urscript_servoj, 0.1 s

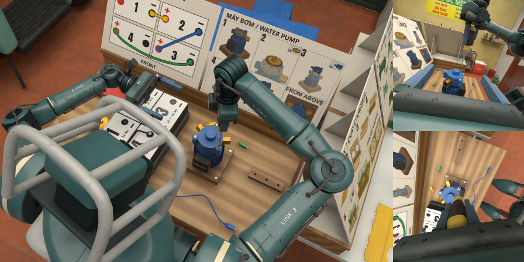R joints 105 24 -85 95 -76 99 -48, 437 -61 314, 1 -1 -100, -86 -51 0, 29. L joints 38 50 -43 92 -32 63 -86, 466 129 244, 0 -100 0, -100 0 0, 110. Torso joints 357. Base. Camera -98 -231 1163, 48 22 -85, 47 -88 3
servoj([1.8321, 0.4193, -1.4911, 1.6617, -1.3235, 1.7348, -0.8341]) # right
rq_move(188) # right
servoj([0.6684, 0.8751, -0.7499, 1.5972, -0.5562, 1.0947, -1.5059]) # left
rq_move(0) # left
set_torso([0.357])
set_base([0.000, 0.000, 0.0000])

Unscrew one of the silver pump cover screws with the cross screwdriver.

servoj([1.8071, 0.4267, -1.4720, 1.6698, -1.3397, 1.7405, -1.0764]) # right
rq_move(255) # right
servoj([0.6693, 0.8742, -0.7501, 1.5949, -0.5559, 1.0962, -1.5057]) # left
